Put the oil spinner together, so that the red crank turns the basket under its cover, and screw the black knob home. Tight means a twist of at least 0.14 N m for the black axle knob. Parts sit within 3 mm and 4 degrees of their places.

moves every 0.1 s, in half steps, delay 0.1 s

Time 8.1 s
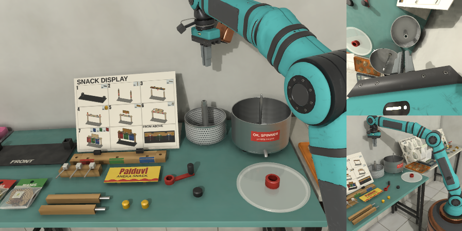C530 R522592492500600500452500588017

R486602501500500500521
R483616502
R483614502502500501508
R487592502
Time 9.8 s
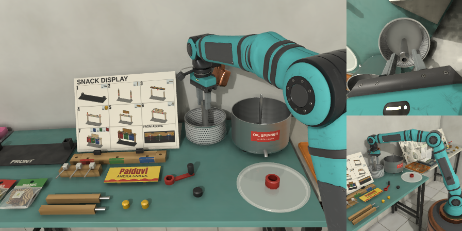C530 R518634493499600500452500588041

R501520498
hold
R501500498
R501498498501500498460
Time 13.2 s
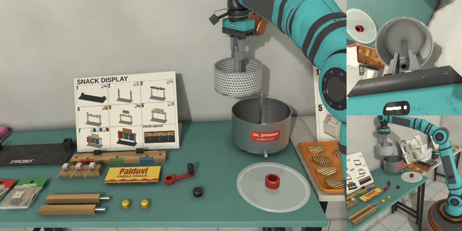C530 R551585484499600500452499588024

R589496445
R567504459
R545514472
R522520485
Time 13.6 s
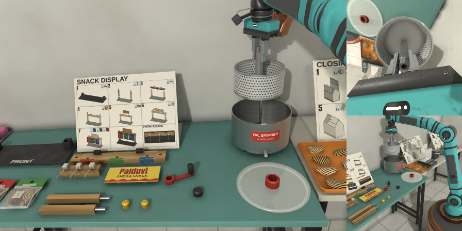C530 R567587475499600500452499588024

R509522491
R502520496
R499520497
R499518497
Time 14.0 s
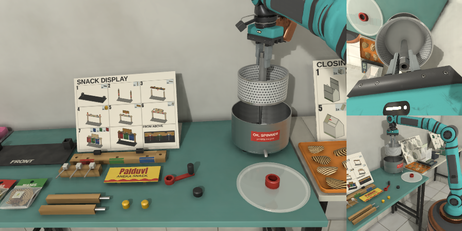C530 R568591474500600500452500588024

R499516497
R499510497
hold
hold
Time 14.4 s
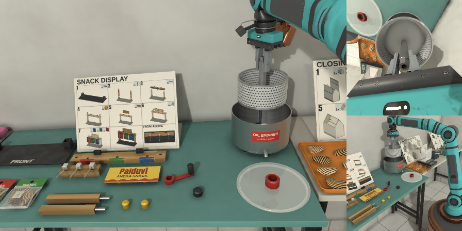C530 R568594474500600500452500588024

hold
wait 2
R499514497
R499536497
R499566497
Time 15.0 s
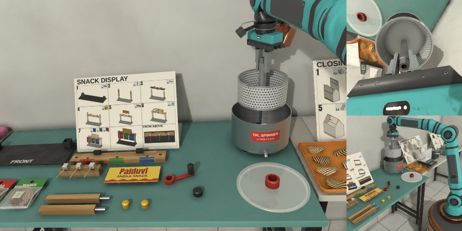C530 R568596474500600500452500588024

R499586497
R499600497
R499606497
R499604497
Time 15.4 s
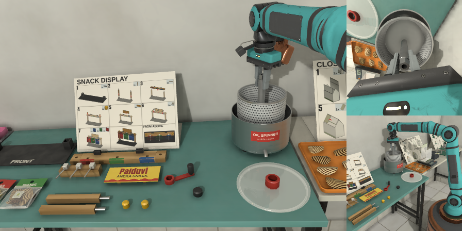C530 R568612474500600500452500588024

R499598497
R499576497
R499552497
R499526497
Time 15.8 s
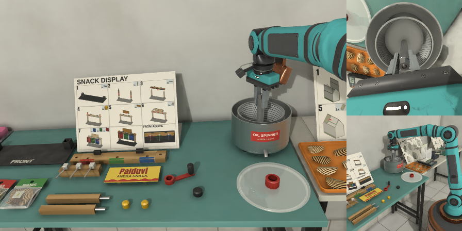C530 R568630474500600500452500588024

hold
hold
hold
R499496497
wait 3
R501498498500500500527
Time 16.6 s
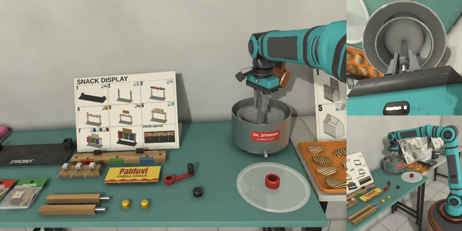C530 R568632474500600500452500588024

hold
R500500500
hold
hold
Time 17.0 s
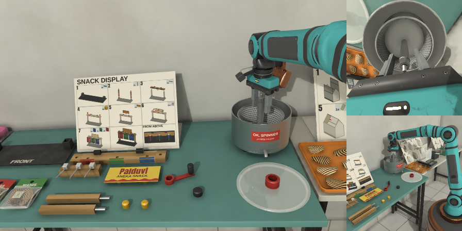C530 R568632474500600500452500588051

R499498497
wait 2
R499478497
R499454497
R499418497
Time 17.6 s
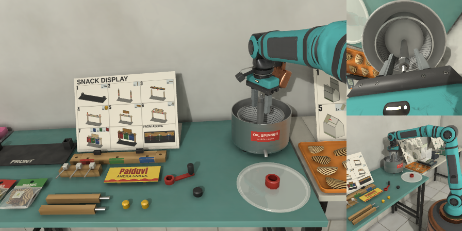C530 R568630474500600500452500588051

R500394496500498500503
R499382486500494500500
R497388469500488500505
R494414442500484500500
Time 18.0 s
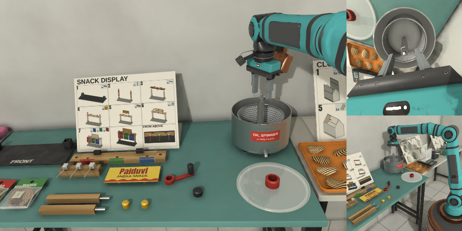C530 R568615474500600500451500587054

R491448416500482500503
R488490394500480500500
R486522383500478500503
R485548382500478500500
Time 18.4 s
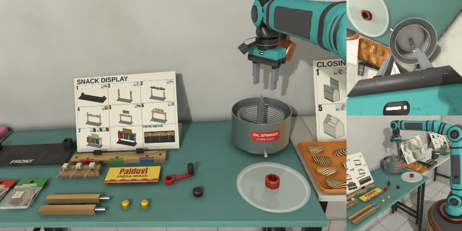C530 R566605458500600501441499581062

R486562386500478500503
R488572392498478499500
R487578396500478500503
R487584400500476500500
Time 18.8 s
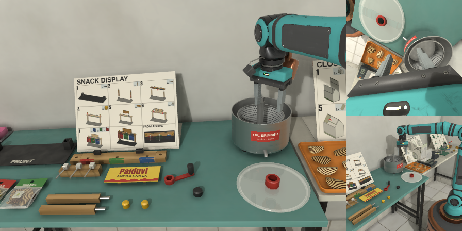C530 R564615441500600501431500573065

R489588404500476500503
R490592409500478500500
R491596416500478500503
R492598425500480500500
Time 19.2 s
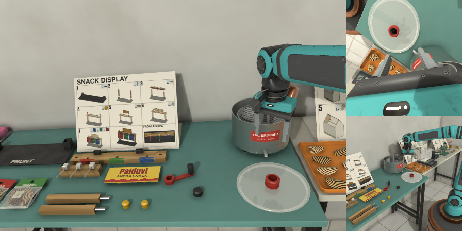C530 R562633421500600501420500561074

R494596438498482501500
R496580459498488501500
R497558478
R499532491
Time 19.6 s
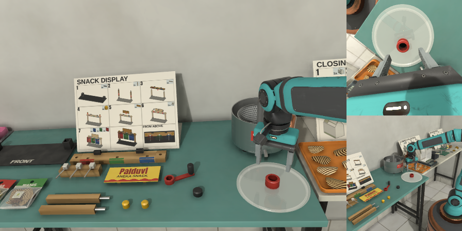C530 R561648412500600500415500553074

hold
hold
hold
R502510499502500499495
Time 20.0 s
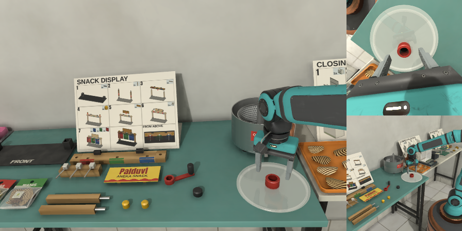C530 R561652411500600500415500552074

R503524501502500499489
R502538499
R500540500500500500495
R500536500
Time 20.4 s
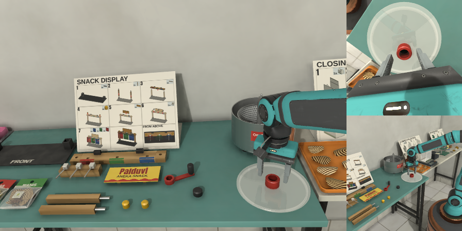C530 R561657411500600500415500552058

R502528499
R501516497
R501506497
hold
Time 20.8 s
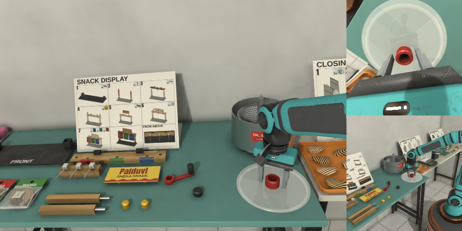C530 R561662411500600500415500552058

R500498500500500500460
R500498500500500500460
R499498498500500500460
R501498497500500500490
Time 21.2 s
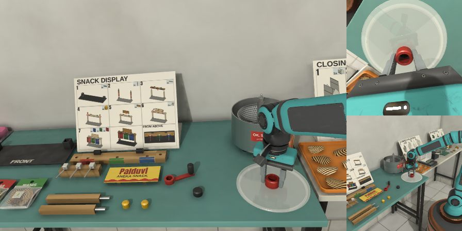C530 R561662411500600500415500552041

R501498497500500500490
R502498499500500500490
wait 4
R499478498
R499452498
R501416497
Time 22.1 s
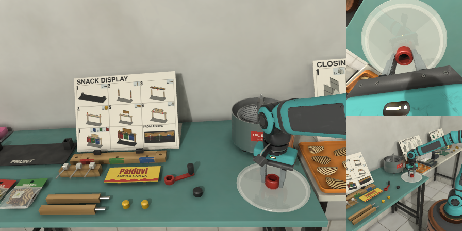C530 R561662411500600500415500552041

R502392499
R502374503
R501368509
R503368520
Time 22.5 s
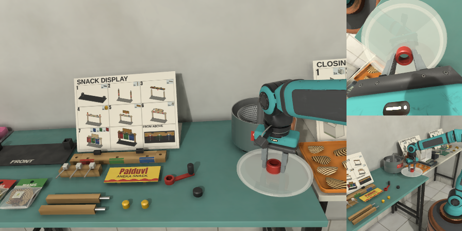C530 R561645411500600500415500552041

R504370530
R505376546
R507382561
R509394576
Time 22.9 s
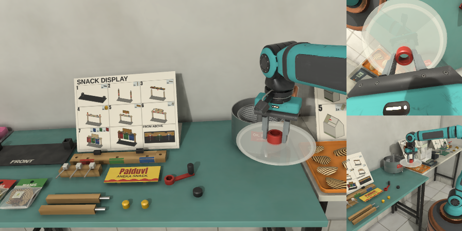C530 R562619418500600500415500552041

R513406590
R514422604
R513436614
R513456621
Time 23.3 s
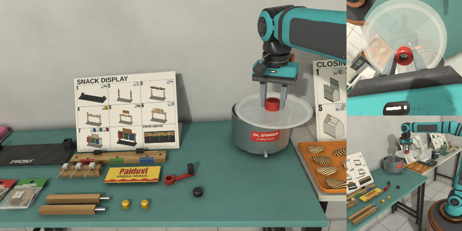C530 R564603435500600500415500552041

R515472624
R514494627
R516510626
R514534615
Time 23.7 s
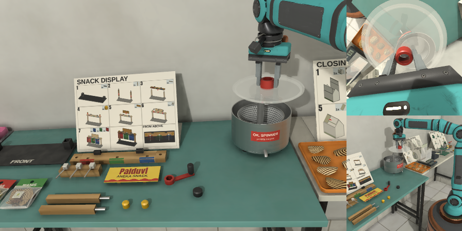C530 R566598455500600500415500552041

R512552596
R507556561
R503548528
R500528507
